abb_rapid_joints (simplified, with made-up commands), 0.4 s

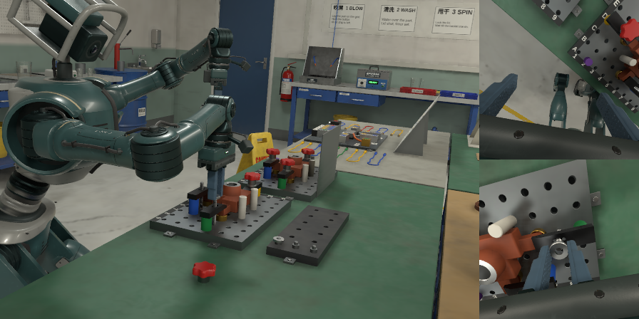R joints 92 39 -81 109 -85 99 -81, 421 -137 103, 1 1 -100, -47 -88 -1, 23. L joints 113 46 -78 96 -70 115 -124, 425 225 263, 0 0 -100, 0 -100 0, 110. Torso joints 271. Base. Camera 376 -1268 467, 8 97 -24, 100 -7 7
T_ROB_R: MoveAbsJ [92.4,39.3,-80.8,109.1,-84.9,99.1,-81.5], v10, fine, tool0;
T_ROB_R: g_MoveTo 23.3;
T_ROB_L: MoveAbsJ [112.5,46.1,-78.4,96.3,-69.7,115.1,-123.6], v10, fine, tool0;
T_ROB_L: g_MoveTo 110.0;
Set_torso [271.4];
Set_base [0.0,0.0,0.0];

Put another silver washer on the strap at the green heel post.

T_ROB_R: MoveAbsJ [91.6,39.2,-81.2,109.4,-85.7,98.4,-81.3], v20, fine, tool0;
T_ROB_R: g_MoveTo 0.0;
